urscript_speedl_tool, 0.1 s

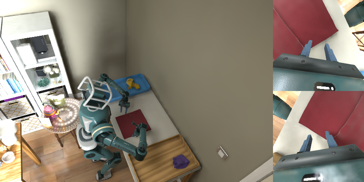R 48 1637 951, -35 91 20, 39 -5 92, 46. L -67 1638 1207, -8 93 -37, -94 5 35, 43. Base. Camera 2451, 3 73 68, 100 -4 0

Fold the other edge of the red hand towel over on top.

speedl(in_tool([0.093, -0.084, 0.050, -0.01, -0.03, 0.00]), a=5) # right
rq_move(155) # right
speedl(in_tool([0.095, 0.079, 0.039, 0.00, 0.00, 0.00]), a=5) # left
rq_move(155) # left
set_base([0.000, 0.000, 0.00])
